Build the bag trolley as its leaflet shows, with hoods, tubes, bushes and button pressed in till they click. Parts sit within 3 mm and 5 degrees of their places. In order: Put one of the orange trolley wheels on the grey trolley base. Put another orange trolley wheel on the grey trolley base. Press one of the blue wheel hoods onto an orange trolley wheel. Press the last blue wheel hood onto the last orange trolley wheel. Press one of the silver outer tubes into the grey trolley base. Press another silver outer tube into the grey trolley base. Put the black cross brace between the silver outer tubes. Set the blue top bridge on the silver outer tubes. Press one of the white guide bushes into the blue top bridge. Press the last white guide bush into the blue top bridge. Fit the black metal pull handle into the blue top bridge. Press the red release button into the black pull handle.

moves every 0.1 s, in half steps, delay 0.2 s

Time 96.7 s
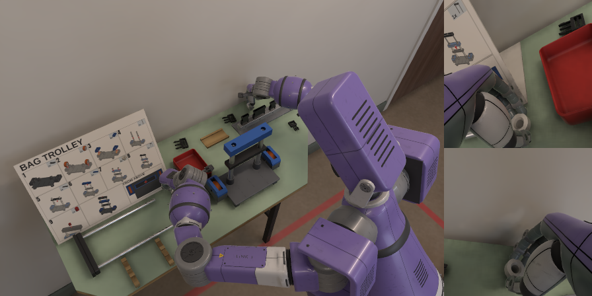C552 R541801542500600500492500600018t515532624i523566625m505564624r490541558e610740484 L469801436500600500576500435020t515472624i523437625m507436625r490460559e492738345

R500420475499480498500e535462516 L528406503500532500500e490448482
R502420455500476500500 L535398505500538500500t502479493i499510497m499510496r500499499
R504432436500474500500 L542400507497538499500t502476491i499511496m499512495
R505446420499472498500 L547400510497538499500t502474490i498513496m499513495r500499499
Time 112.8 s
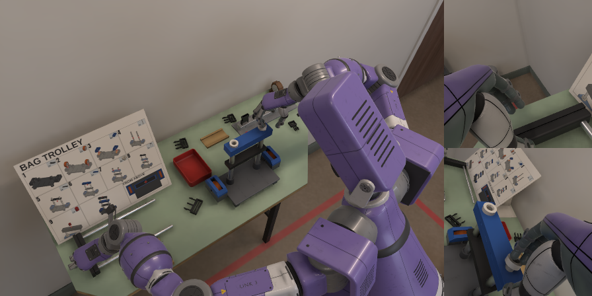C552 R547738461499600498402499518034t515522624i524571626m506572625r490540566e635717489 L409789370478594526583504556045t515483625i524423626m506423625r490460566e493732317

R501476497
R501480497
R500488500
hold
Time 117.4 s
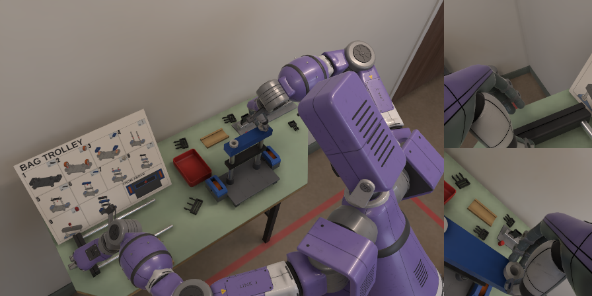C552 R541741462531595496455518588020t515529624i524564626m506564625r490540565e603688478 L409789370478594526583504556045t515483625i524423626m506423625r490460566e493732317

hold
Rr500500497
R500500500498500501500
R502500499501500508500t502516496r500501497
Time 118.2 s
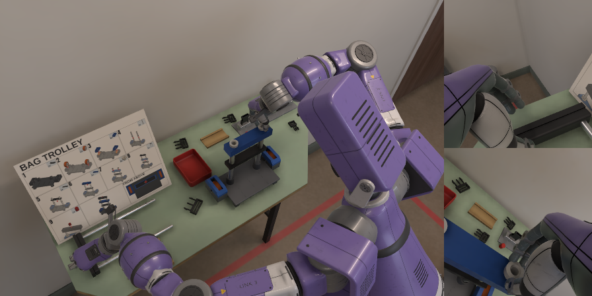C552 R541741461527596497454516588020t515529624i524564625m506564625r490541558e606688479 L409789370478594526583504556045t515483625i524423626m506423625r490460566e493732317

R506500500501500523500r500501499
R506500500502500525500i499490497
R506500498502500525500
R506500498501500523500t502518494m500493497
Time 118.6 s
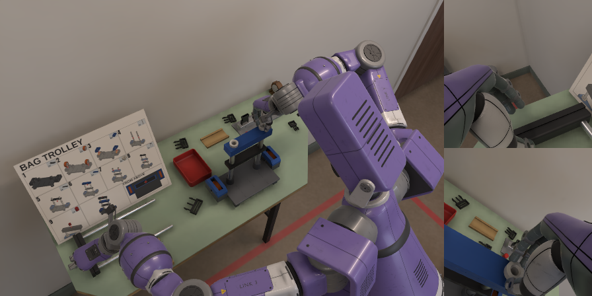C552 R542741462508600499452505588019t515529624i524564625m505563625r490542556e613690482 L409789370478594526583504556045t515483625i524423626m506423625r490460566e493732317

R506500500503500522500t502519494i498490497
R506500500502502520500
R506502498501502516500i498489497
R502502499501500510500t502519494m500492497
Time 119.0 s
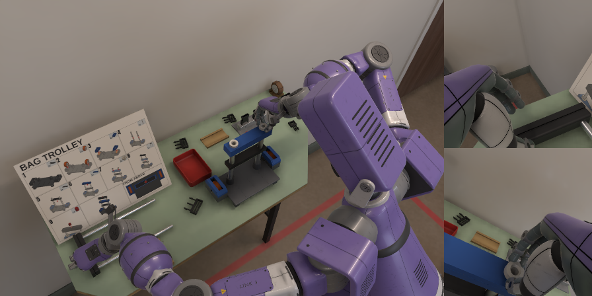C552 R542741461491600501452495588019t515530624i524564625m505563625r490543556e620693484 L409789370478594526583504556045t515483625i524423626m506423625r490460566e493732317

R500500500
Rt503520493
Rt503521493i498488496m500492496
Rm500491496
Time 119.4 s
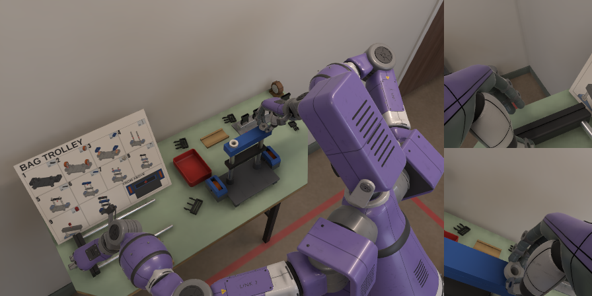C552 R543741461483598502453490588019t514530624i524564626m505563625r490543556e623695485 L409789370478594526583504556045t515483625i524423626m506423625r490460566e493732317

R498502501499500498500
R496502501499498496500e496490495
R496504501499498496500e497494497
R498506501
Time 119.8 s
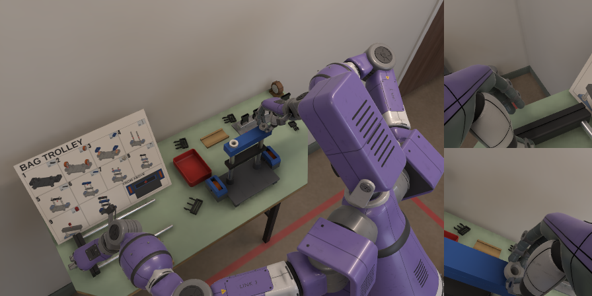C552 R542741461483599501453491588019t515530624i524564625m506563624r490543556e622695485 L409789370478594526583504556045t515483625i524423626m506423625r490460566e493732317

R500508500
R500508500
R500500500
hold
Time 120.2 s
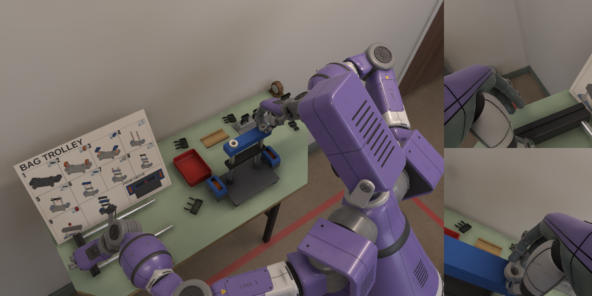C552 R542742461485599501452492587019t514530624i524564625m506563624r490543556e622694485 L409789370478594526583504556045t515483625i524423626m506423625r490460566e493732317

hold
hold
hold
hold
Rt502515496i498491498m500494498
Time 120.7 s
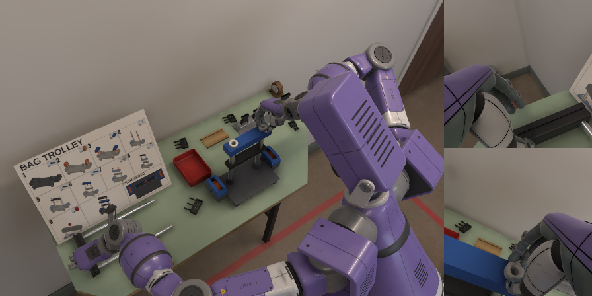C552 R542742461485599501452492588019t515530624i524564625m506563624r490543556e622694485 L409789370478594526583504556045t515483625i524423626m506423625r490460566e492732317

Rt501504499i499498499m500498499
Rt500499500i500501500m500501500
Rt500499500i500501500m500501500
Rt500498500i500502500m500502500
Rt500498500i500502500m500502500
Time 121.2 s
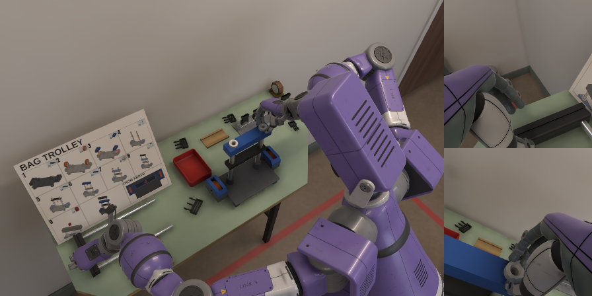C552 R542742461485599501452492587022t514528624i524565626m506565625r490543556e622694485 L409789370478594526583504556045t515483625i524423626m506423625r490460566e492732317

Rt500494500i500507500m500506500r500499502
Rt501494500i500505500m500506500r500499505
R501500502m501504500r500499505
Rt500499500r500499506
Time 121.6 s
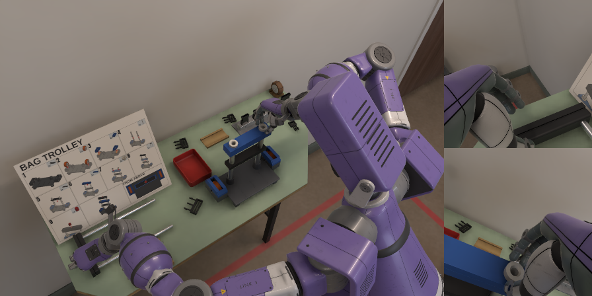C552 R542742461485599501452492587027t514526624i524568626m506567625r490542557e622694485 L409789370478594526583504556045t515483625i524423626m506423625r490460566e492732317

Rr500499505
Rt500501500r500499504
hold
R500496500
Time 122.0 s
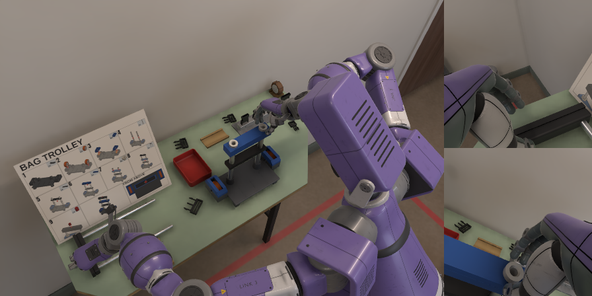C552 R542742462485599501452492587035t515522624i524571626m506571625r490541564e622694485 L409789370478594526583504556045t515483625i524423626m506423625r490460566e492732317

R499494498
R499486498
R501482497501498497500
R503482495499496492500
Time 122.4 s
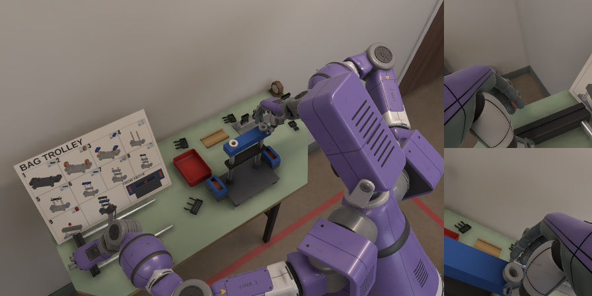C552 R542741461485599501452492587034t515522624i524571626m507571625r490540566e622694485 L409789370478594526583504556045t515483625i524423626m506423625r490460566e492732317

R503486491498492488500
R504492488499490485500
R504498488501488485500
R504502488500490487500
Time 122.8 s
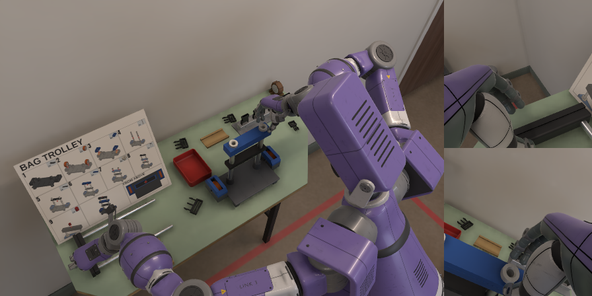C552 R543738460490599500449495586034t515522624i524571626m507571625r490540566e622692484 L409789370478594526583504556045t515483625i524423626m506423625r490460566e492732317

R504504492499494490500
hold
hold
hold
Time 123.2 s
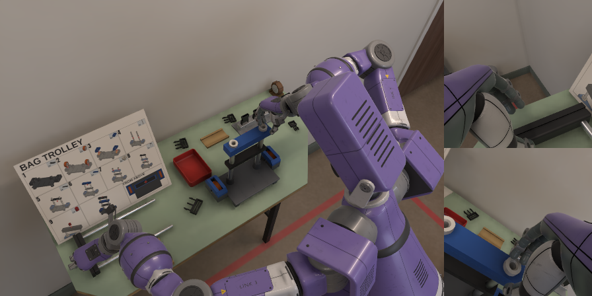C552 R544738458500600500443500582034t515522624i524571626m507571625r490540566e620691483 L409789370478594526583504556045t515483625i524423626m506423625r490460566e492732317

R501502497
R501504497
R502508499
R500510500
R500510500
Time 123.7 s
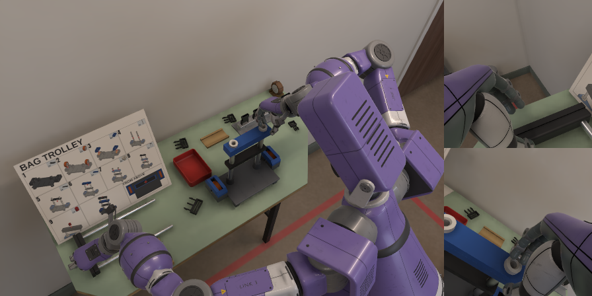C552 R544739458500600500443500582034t515522624i524571626m507571625r490540566e619691483 L409789370478594526583504556045t515483625i524423626m506423625r490460566e492732317

R500510500i499500499
Ri499500500m500500501
R502508499
R502506499m500501501
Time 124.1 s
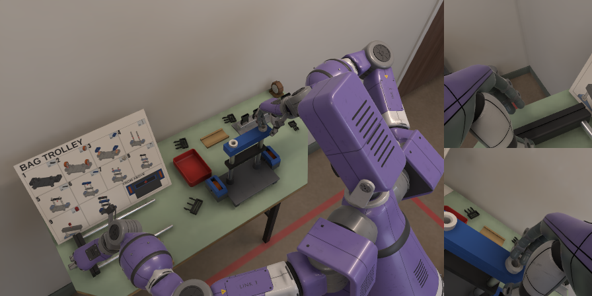C552 R544740458499600500443500582034t515522624i524571625m507571625r490540566e619691484 L409789370478594526583504556045t515483625i524423626m506423625r490460566e493732317

R502504499
R502496499
R502488499
R502488499
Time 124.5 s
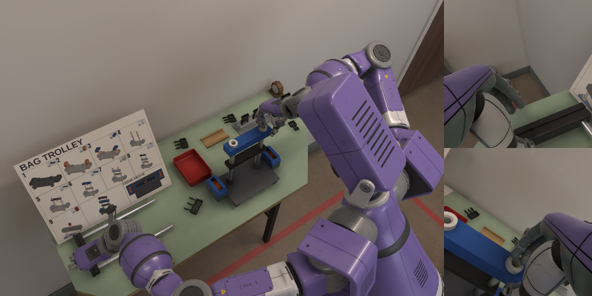C552 R544740458499600500443500582034t515522624i524572625m506571625r490540566e619691483 L409789369478594526583504556045t515483625i524423626m506423625r490460566e492732317

hold
hold
hold
R499478503502494499500m500499500e509484495
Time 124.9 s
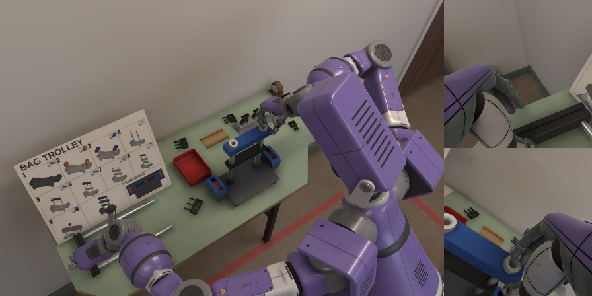C552 R545738457500600500443500582034t515522624i523571626m506572626r490540566e620691483 L409789370478594526583504556045t515483625i524423626m506423625r490460566e492732317

R499460509504486499500e518484496
R496468533504478499500e531506505
R492492558506470498500e545528515
R491518568506466498500e545538515
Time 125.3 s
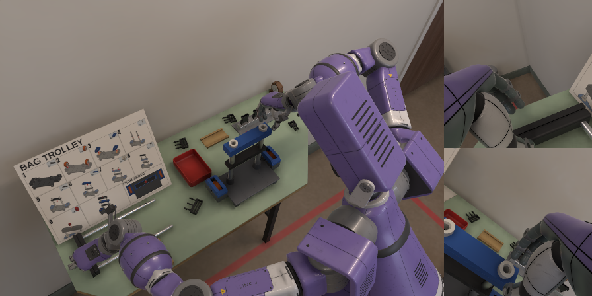C552 R545733459501600501437499578034t515522624i523571626m506571626r490540566e621689483 L409789369478594526583504556045t515483625i524423626m506423625r490460566e493732317

R490536566508466497500e542538513
R490546564508464499500
R492550564506464500500
R491554562506464500500
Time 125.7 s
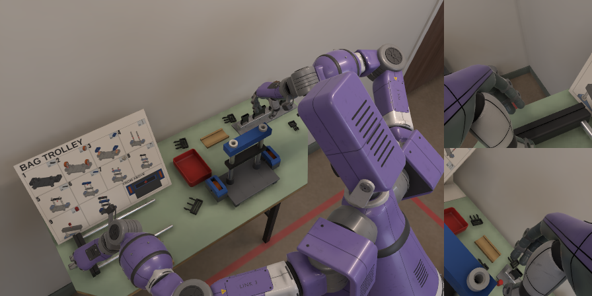C552 R543737473502600506420498560034t515522624i523571626m506571626r490540566e630695485 L409789370478594526583504556045t515483625i524423626m506423625r490460566e492732317

R491554556508466499500
R492560551508466497500
R493566549508464497500
R492568539506464500500
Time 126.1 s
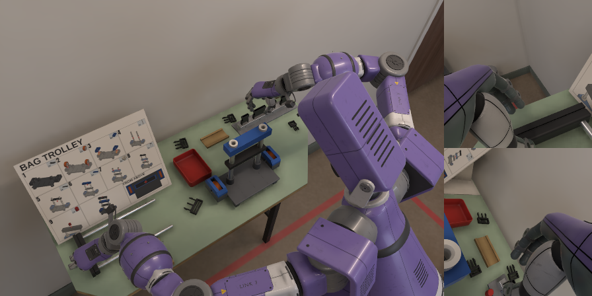C552 R541747485500599511408496539034t515522624i523571626m506571626r490540566e637704487 L409789370478594526583504556045t515483625i524423626m506423625r490460566e493732317

R494572532506464500500e505524503
R494576525508464499500e494522502
R492576520508466499500e491526503
R492580515506464498500e484526503
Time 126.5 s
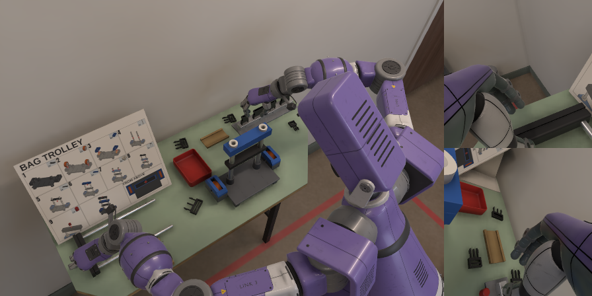C552 R539764495498599516401496510034t515522624i523571626m506571626r490540566e638711488 L409789370478594526583504556045t515483625i524423626m506423625r490460566e493732317

R493578517506464498500
R494574519508466499500
R497574518508468499500
R499560515506474500500
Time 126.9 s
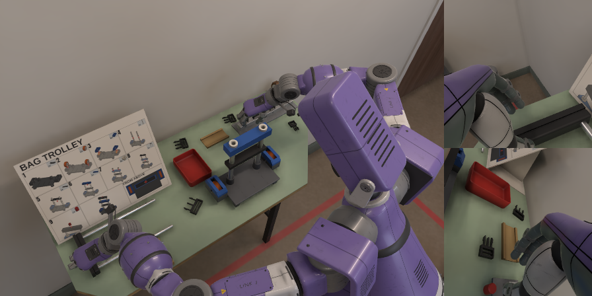C552 R537779498495598520401498486034t515522624i523571626m506571626r490540566e635716488 L409789370478594526583504556045t515483625i524423626m506423625r490460566e493732317

R499542509504480499500
R499522504
hold
R500500500
